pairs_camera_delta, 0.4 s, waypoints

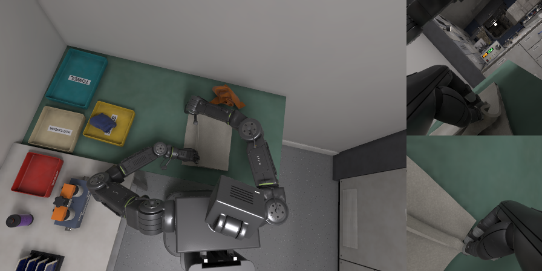R -41 -121 1266, 46 12 88, -86 -16 48, 0, tips 12 31 106, 16 43 106, 4 42 107, -10 38 102, -23 40 92. L -37 131 1184, 53 33 78, -84 8 54, 0, tips 8 -31 105, 17 -41 105, 1 -44 107, -11 -38 102, -23 -40 92. Base. Camera 1213, 11 -30 -95

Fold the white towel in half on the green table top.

R: position x=-12 y=+2 z=+9 rotation rx=+1.2 ry=+2.7 rz=-0.4 thumb thumb_x=+3 thumb_y=+26 thumb_z=-11 index index_x=+0 index_y=-14 index_z=-6 middle middle_x=+0 middle_y=-8 middle_z=-5 ring ring_x=+0 ring_y=+1 ring_z=+0 | L: position x=-7 y=+3 z=+9 rotation rx=-0.4 ry=+3.4 rz=-1.1 thumb thumb_x=+6 thumb_y=-23 thumb_z=-9 index index_x=-1 index_y=+14 index_z=-7 middle middle_x=+3 middle_y=+8 middle_z=-5 ring ring_x=+0 ring_y=-1 ring_z=+1 little little_x=+0 little_y=+0 little_z=+0 | base forward=+0 left=+0 turn_left=+0.0
